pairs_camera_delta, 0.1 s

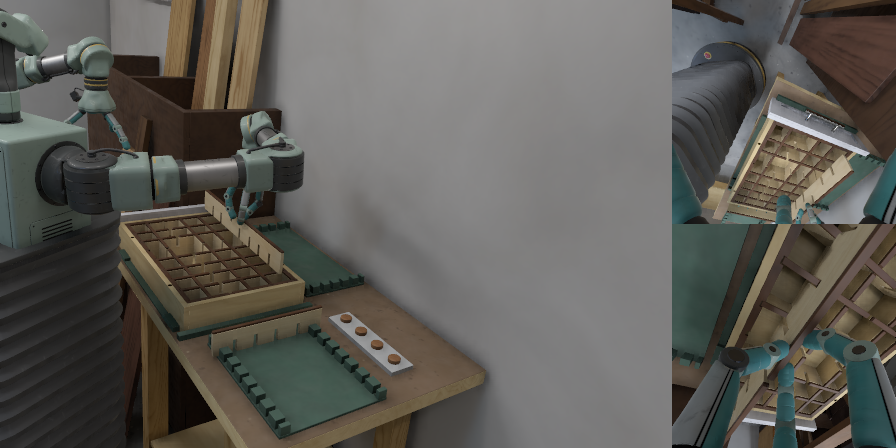R -247 -19 1530, -21 93 30, -80 1 -59, 21, tips 0 -3 145, 22 15 147, -22 15 146. L -660 -225 1607, -10 93 36, 0 -37 93, 142, tips 0 109 127, 95 -55 129, -95 -55 129. Base. Camera 715, 11 -92 -37

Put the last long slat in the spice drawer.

R: position x=-39 y=+6 z=-27 rotation rx=-0.1 ry=-0.1 rz=+0.0 grip=-3 thumb thumb_x=+0 thumb_y=+15 thumb_z=-9 index index_x=-2 index_y=-15 index_z=-4 middle middle_x=+2 middle_y=-15 middle_z=-4 | L: position x=+0 y=+0 z=+0 thumb thumb_x=+0 thumb_y=+0 thumb_z=+0 index index_x=+1 index_y=-1 index_z=-1 middle middle_x=-1 middle_y=-1 middle_z=-1 | base forward=+0 left=+0 turn_left=+0.0
